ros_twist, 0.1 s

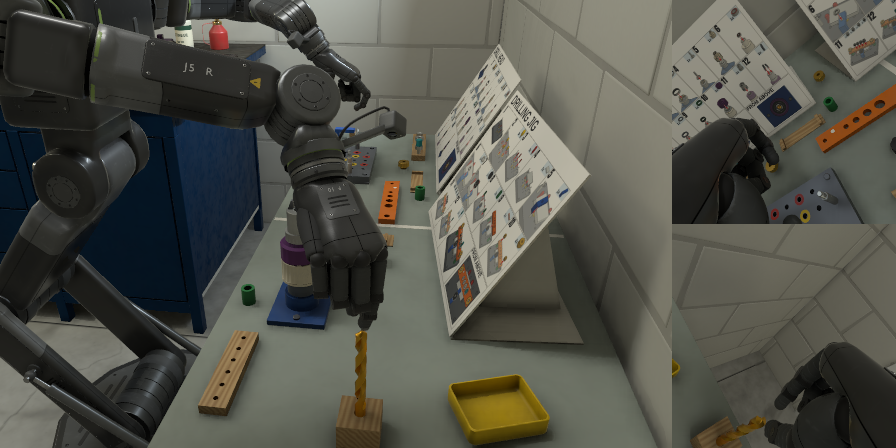R 549 -499 983, 4 -7 -100, 50 -86 8, 4, tips 15 33 125, 16 60 126, 6 44 74, -10 40 66, -21 40 59. L 432 272 971, 0 -1 -100, -100 0 0, 33, tips 15 -14 108, 16 -80 109, 6 -44 74, -10 -41 66, -22 -40 60. Base. Camera 595 -978 1334, -13 88 -46, 99 14 -1

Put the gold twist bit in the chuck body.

right_twist: {linear: {x: 0.000, y: -0.002, z: -0.101}, angular: {x: 0.00, y: 0.01, z: 0.70}}
right_gripper: {position: 0.004}
right_thumb: {thumb_x: 0.000, thumb_y: -0.011, thumb_z: -0.010}
right_index: {index_x: 0.001, index_y: 0.010, index_z: -0.010}
right_middle: {middle_x: 0.000, middle_y: 0.000, middle_z: 0.000}
right_ring: {ring_x: 0.000, ring_y: 0.000, ring_z: 0.000}
right_little: {little_x: 0.000, little_y: 0.000, little_z: 0.000}
left_twist: {linear: {x: 0.000, y: 0.000, z: 0.000}, angular: {x: 0.00, y: 0.00, z: 0.00}}
left_gripper: {position: 0.033}
left_thumb: {thumb_x: 0.000, thumb_y: 0.000, thumb_z: 0.000}
left_index: {index_x: 0.000, index_y: 0.000, index_z: 0.000}
left_middle: {middle_x: 0.000, middle_y: 0.000, middle_z: 0.000}
left_ring: {ring_x: 0.000, ring_y: 0.000, ring_z: 0.000}
left_little: {little_x: 0.000, little_y: 0.000, little_z: 0.000}
cmd_vel: {linear: {x: 0.000, y: 0.000}, angular: {z: 0.00}}
